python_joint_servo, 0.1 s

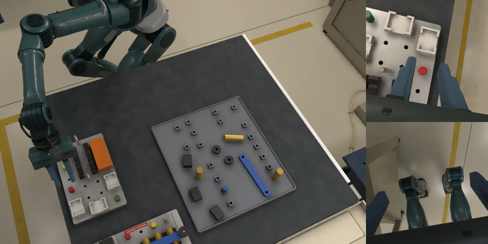R joints 105 15 -70 88 -75 114 -101, 416 -29 228, 0 0 -100, 0 -100 0, 110. L joints 100 -8 95 75 74 55 10, 527 582 102, 15 54 -83, 96 -27 0, 30. Torso joints 161. Base. Camera 516 1039 1034, -35 -37 -86, -77 63 4
right.servo_j([1.826, 0.262, -1.214, 1.533, -1.317, 1.992, -1.771])
right.gripper.move(0.110)
left.servo_j([1.745, -0.142, 1.665, 1.302, 1.286, 0.968, 0.181])
left.gripper.move(0.030)
torso.move(0.161)
base.move(0.000, 0.000, 0.000)

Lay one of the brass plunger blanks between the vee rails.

left.servo_j([1.788, -0.138, 1.645, 1.348, 1.272, 1.006, 0.164])
